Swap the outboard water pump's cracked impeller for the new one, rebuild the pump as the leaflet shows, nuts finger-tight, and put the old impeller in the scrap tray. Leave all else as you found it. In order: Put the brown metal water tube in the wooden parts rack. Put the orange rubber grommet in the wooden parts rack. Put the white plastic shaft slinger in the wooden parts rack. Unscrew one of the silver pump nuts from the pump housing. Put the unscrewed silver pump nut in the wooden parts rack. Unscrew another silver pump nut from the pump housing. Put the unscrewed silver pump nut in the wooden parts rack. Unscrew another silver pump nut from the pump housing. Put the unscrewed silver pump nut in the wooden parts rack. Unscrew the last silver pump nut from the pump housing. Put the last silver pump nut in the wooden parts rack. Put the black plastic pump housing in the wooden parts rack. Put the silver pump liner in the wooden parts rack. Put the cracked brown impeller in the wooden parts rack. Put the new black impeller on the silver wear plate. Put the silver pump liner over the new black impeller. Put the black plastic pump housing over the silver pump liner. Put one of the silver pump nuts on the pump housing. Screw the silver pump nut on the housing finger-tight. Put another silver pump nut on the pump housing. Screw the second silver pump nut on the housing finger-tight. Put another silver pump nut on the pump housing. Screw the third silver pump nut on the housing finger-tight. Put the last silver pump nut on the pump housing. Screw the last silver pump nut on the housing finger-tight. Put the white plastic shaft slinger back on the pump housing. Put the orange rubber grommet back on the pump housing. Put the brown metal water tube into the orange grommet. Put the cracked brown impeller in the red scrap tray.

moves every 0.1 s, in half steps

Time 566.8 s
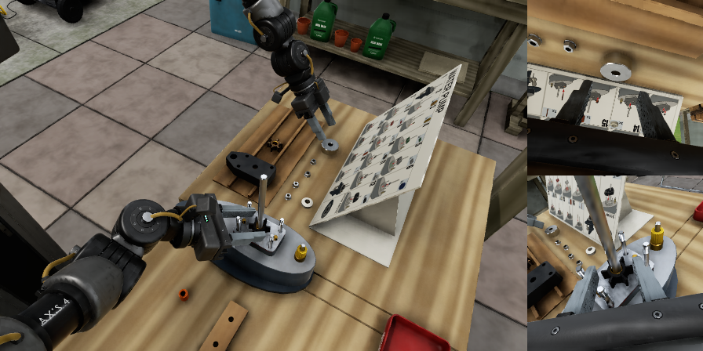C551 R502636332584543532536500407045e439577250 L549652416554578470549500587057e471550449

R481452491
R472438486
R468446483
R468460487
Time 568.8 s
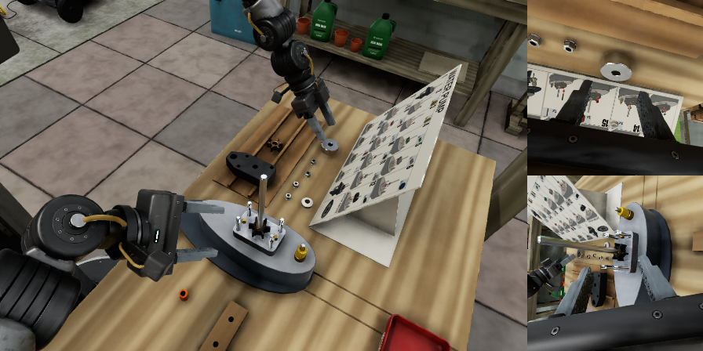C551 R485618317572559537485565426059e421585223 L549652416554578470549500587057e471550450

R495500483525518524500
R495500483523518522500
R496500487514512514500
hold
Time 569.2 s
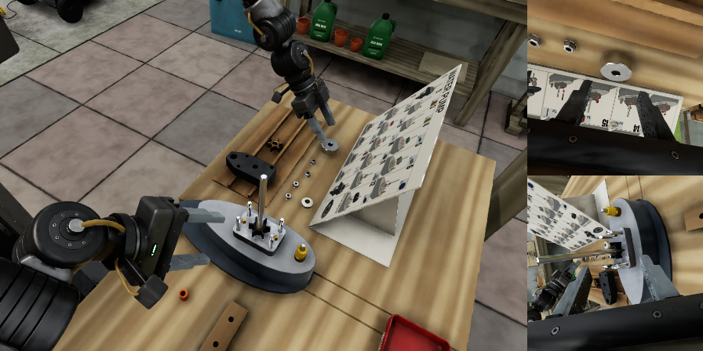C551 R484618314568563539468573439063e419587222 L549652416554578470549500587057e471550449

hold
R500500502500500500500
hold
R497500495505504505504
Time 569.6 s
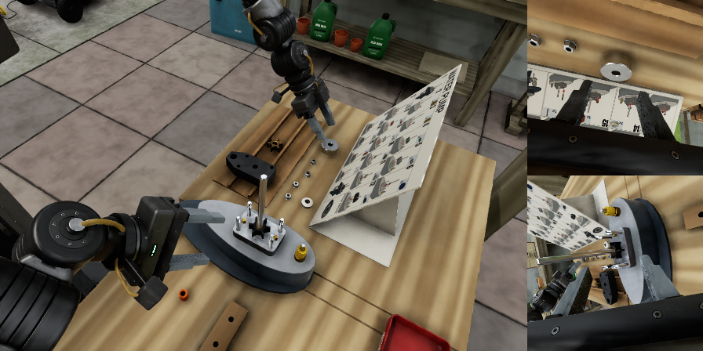C551 R484618314568563539467573439063e419587222 L549652416554578470549500587057e471550449

R494500489514512514500
R493500483521518521508
R495500481525522524500
R495500481525522524504
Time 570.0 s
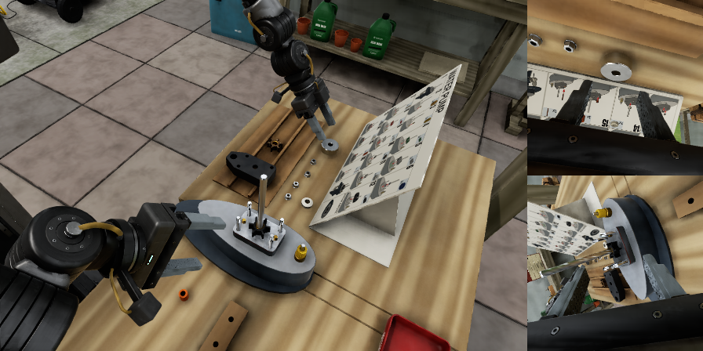C551 R483618311564566540452575454071e417587222 L549652416554578470549500587057e471550449

R495502483523522524500
R495502481523522524504
R493502481523522524500
R493502481521522523504
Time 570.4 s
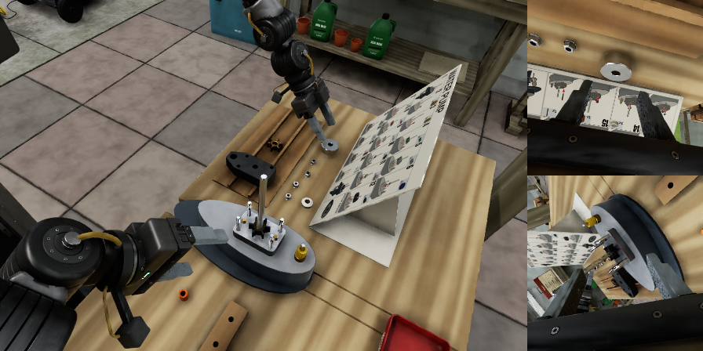C551 R482618307559569541434571475079e416587220 L549652416554578470549500587057e471550449

R495502483520522525500
R495504483520522525504
R495504483520522525500
R495506483518524525504
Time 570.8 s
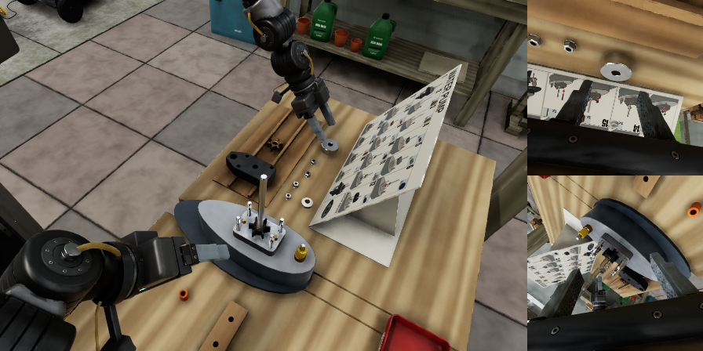C551 R480619304553573543421561496087e417587219 L549652416554578470549500587057e471550449

R495504481518524525500
R495504481518524525504
R497502481518524525500
R497502481516524525503
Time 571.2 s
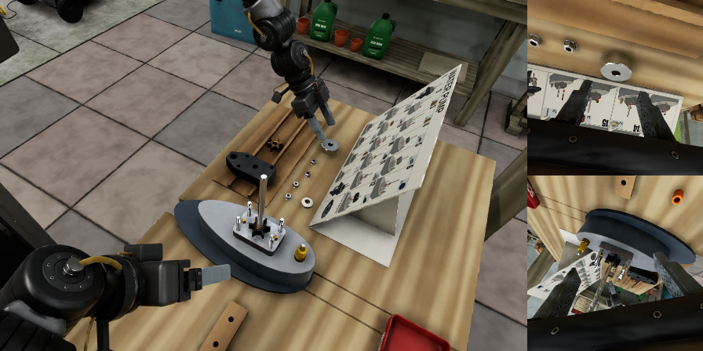C551 R480620300548576544412545518095e417585218 L549652416554578470549500587057e471550449

R496502483516524525500
R495502483516524525504
R495502483516524525500
R497502481516526525504e504488488
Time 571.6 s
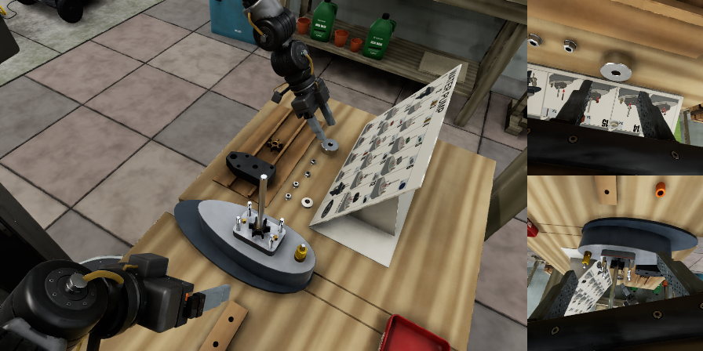C551 R479620297542578546411526538102e417584216 L549652416554578470549500587057e471550449

R496504483514526526500e509478481
R495504483514526526504
R495502483514526526500e505478481
R494504485511520520500
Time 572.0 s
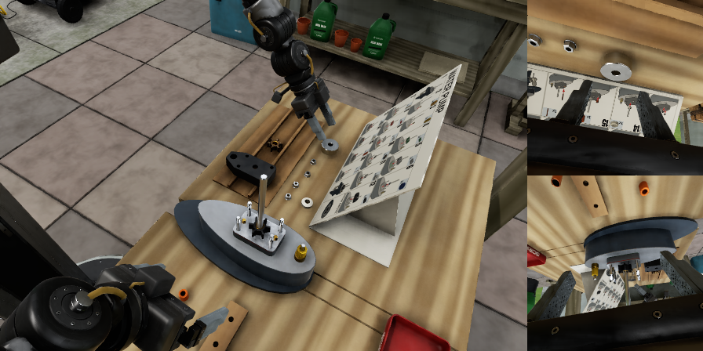C551 R478621293536580547417505556110e418580213 L549652416554578470549500587057e471550449

hold
R498500498502502502500
hold
hold
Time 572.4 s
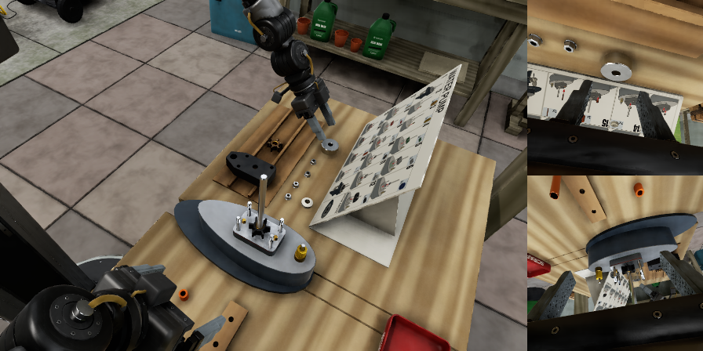C551 R477621292535581547420500560110e418580212 L549652416554578470549500587057e471550449

L505516495
L512532490
L516542488
L516540490500500500503
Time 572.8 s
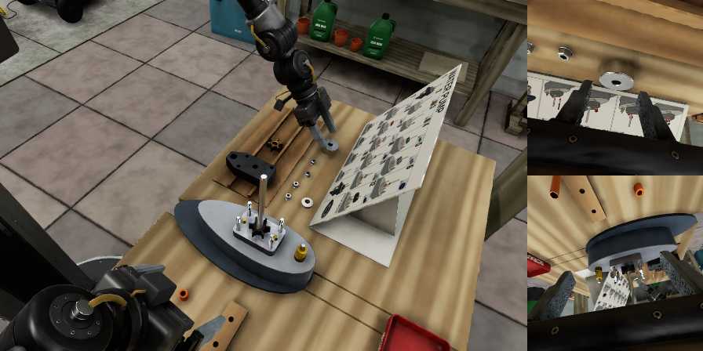C551 R477621292535581547420500559110e418580212 L551658414554578469549500587057e473554445

L513532492
R498500500 L511522494500500498496
L509516495
L507514495500500500500
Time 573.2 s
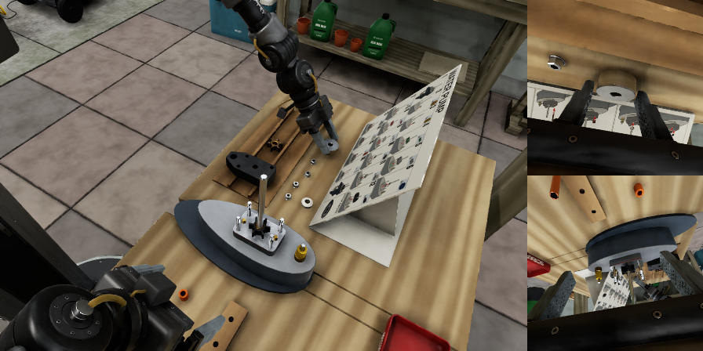C551 R477621292535581547420500559110e418580212 L553663412554578469549500587053e475560440

L505508497
hold
hold
L498500500
hold
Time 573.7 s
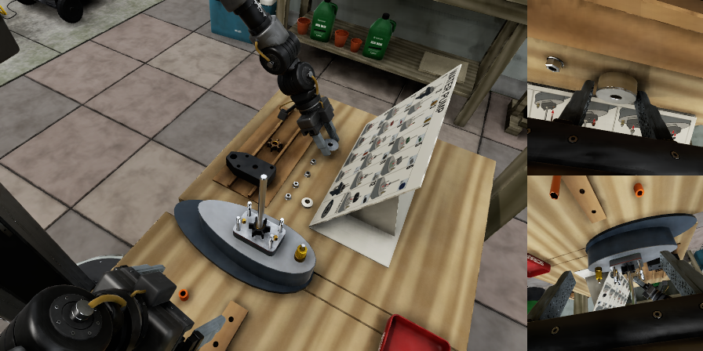C551 R477621292535581547420500559110e418580212 L554664412554578469549500587053e475561439

hold
hold
L502498500
L504496501
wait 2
